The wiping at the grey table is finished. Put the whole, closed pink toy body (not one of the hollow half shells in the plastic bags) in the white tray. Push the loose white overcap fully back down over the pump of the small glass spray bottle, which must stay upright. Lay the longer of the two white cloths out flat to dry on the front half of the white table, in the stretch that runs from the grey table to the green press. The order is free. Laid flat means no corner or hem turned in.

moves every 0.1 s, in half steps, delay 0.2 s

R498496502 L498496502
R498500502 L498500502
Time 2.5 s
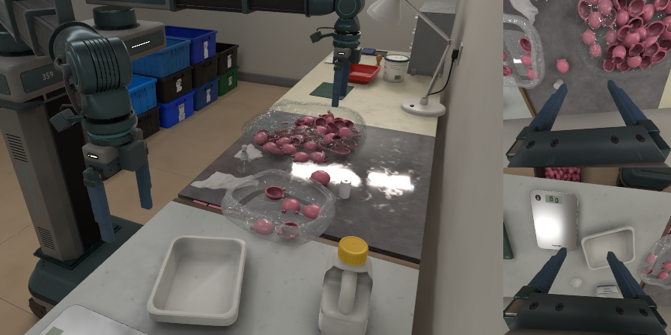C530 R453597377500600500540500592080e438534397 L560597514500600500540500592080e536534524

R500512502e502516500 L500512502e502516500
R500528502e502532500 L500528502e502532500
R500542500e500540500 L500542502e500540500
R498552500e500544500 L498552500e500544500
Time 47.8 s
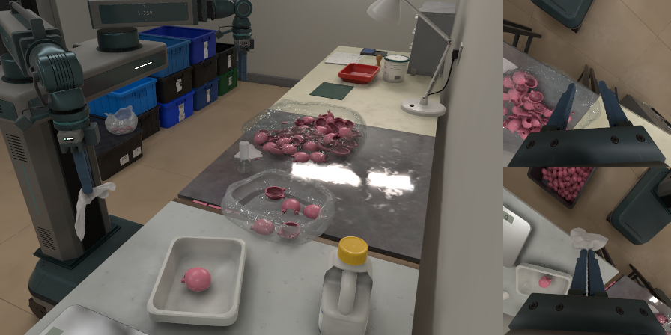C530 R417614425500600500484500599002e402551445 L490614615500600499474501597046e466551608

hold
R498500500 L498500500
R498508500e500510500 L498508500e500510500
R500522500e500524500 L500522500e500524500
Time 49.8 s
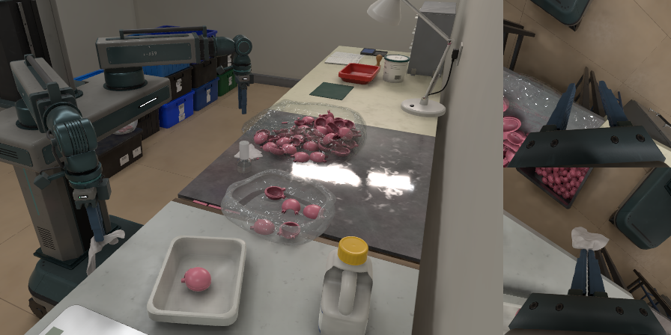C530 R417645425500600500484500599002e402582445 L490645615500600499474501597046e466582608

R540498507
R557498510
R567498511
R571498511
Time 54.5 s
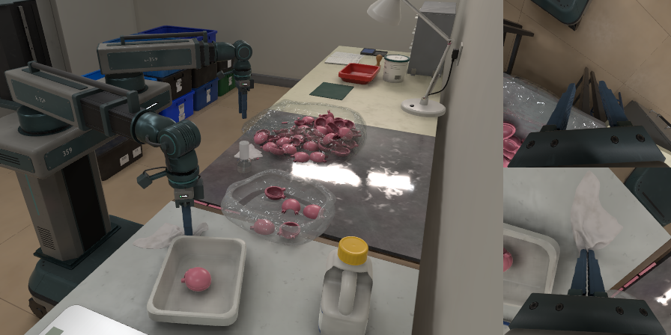C530 R465650433500600500484500599002e444587447 L490650615500600499474501597046e466587608

hold
R502498500500500500516
hold
R502498500500500500515
R502498500
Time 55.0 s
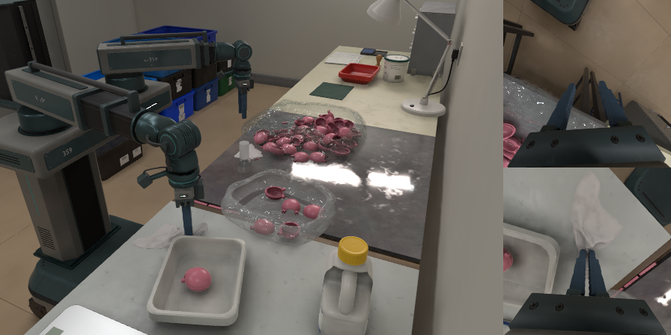C530 R465650433500600500484500599012e444587447 L490650615500600499474501597046e466587608

R502498500502500500509
R504498500
hold
hold
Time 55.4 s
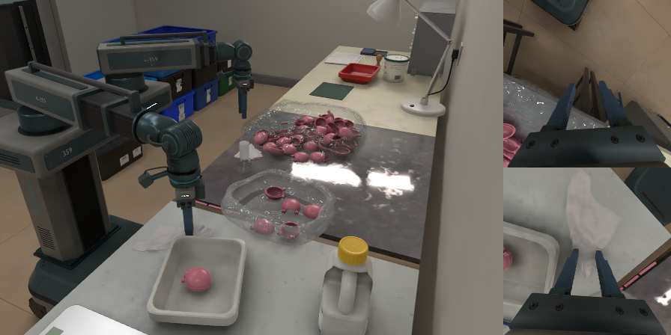C530 R465650433499600500484500599035e445587447 L490650615500600499474501597046e466587608

R502498500500500498500
R502494500 L500492500
R502482500e500484498 L500482500e500484500
R500468500e502470498 L500468500e500470500
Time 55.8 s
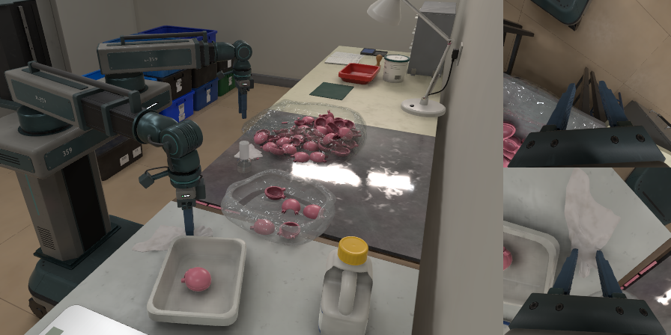C530 R466650433500600500485500599035e445587447 L490650615500600499474501597046e466587608

R498456500e500462500 L498456500e500462500
R498446500e500456500 L498446500e500456500
R498442500e500456500 L498442500e500456500
R498440500e500456500 L498440500e500456500
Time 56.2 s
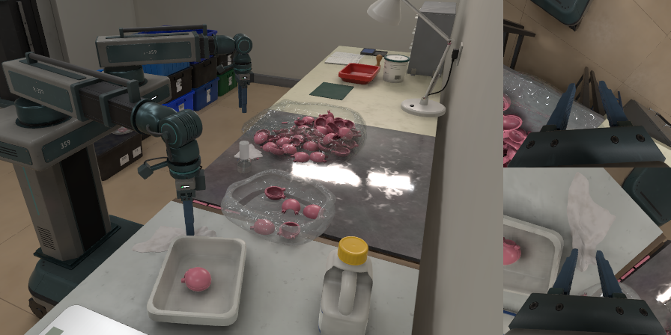C530 R466643433500600500485500599035e445581447 L490643615500600499474501597046e466581608

R498440500e502456500 L498440502e500456500
R500442502e502458500 L500442502e500458500
R500442502e502458500 L500442500e500458500
R498442500e500458500 L498442500e500458500
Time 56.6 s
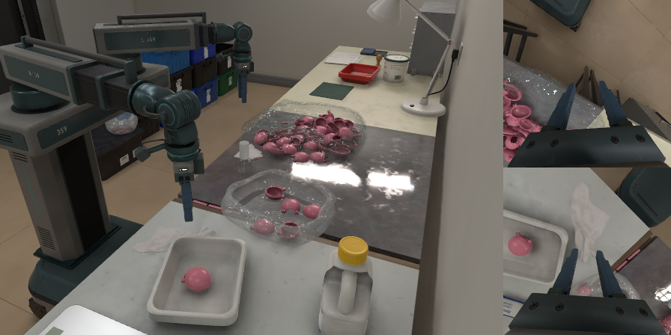C530 R466633433500600500485500599035e445571447 L490633615500600499474501597046e466571608

R498442500e500458500 L498442500e500458500
R498442500e500458500 L498442500e500458500
R498444500e502458500 L498444500e500458500
R498452500e502456500 L498452500e500456500
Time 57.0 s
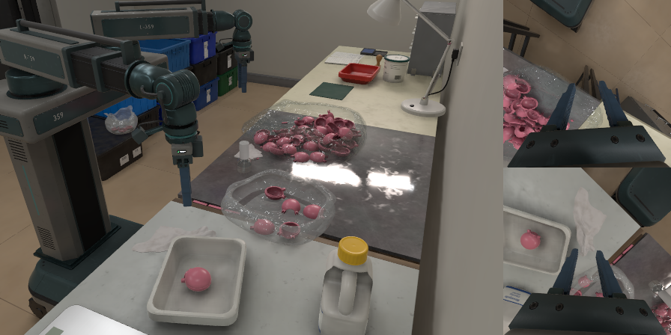C530 R466623433500600500485500599035e445561447 L490623615500600499474501597046e466561608

R498468500e502470500 L500468500e500470500
hold
hold
hold
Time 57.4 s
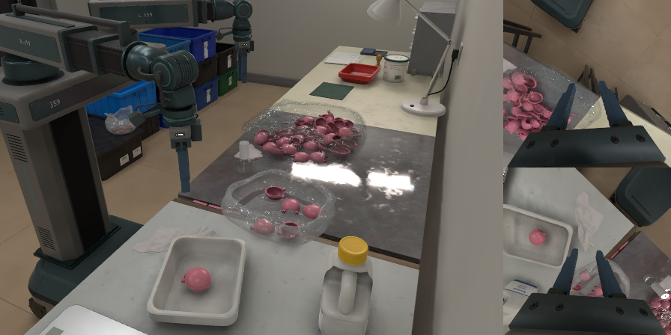C530 R466615433500600500485500599035e445552447 L490615615500600499474501597046e466552608

hold
hold
hold
hold
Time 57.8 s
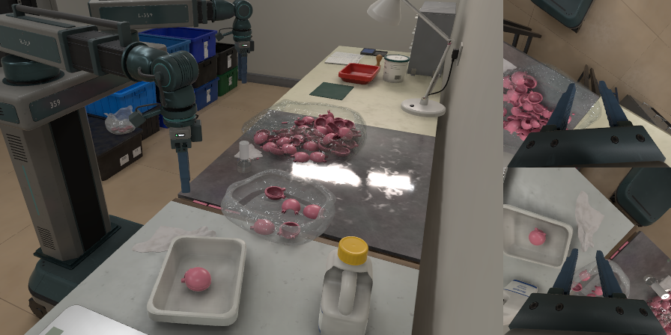C530 R466615433500600500485500599035e445552447 L490615615500600499474501597046e466552608

hold
hold
hold
hold
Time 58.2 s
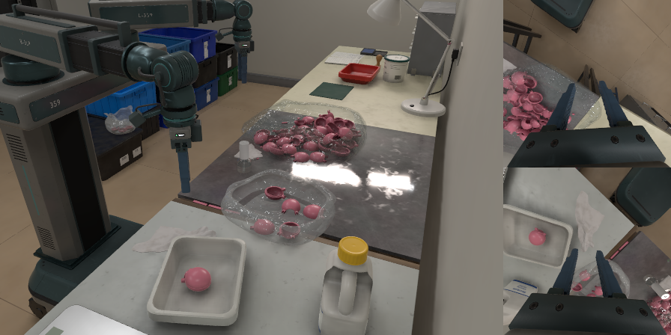C530 R466615433500600500485500599035e445552447 L490615615500600499474501597046e466552608

done
